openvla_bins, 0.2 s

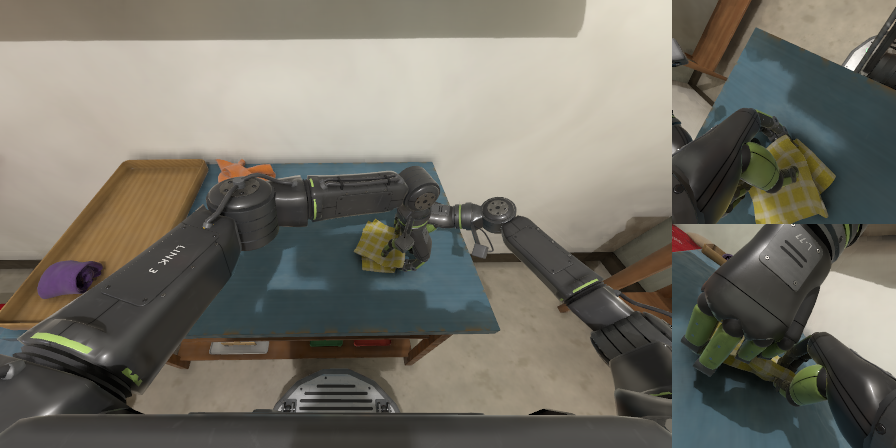R 179 19 677, -44 42 79, -83 -53 -18, 0, tips 16 41 123, 24 56 125, 6 55 125, -10 43 56, -22 42 51. L 143 86 614, -43 43 80, -83 -53 -17, 34, tips 15 -23 124, 24 -71 125, 6 -71 125, -10 -40 66, -21 -39 60. Base. Head 0 51. Camera 1330, 0 -62 -78

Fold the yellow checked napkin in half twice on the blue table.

128 128 128 128 128 128 0 128 128 128 128 128 128 128 128 128 128 128 128 128 128 128 126 124 119 128 128 128 102 128 129 128 128 127 128 128 126 128 128 128 128 128 128 128 128 128 128 128 128
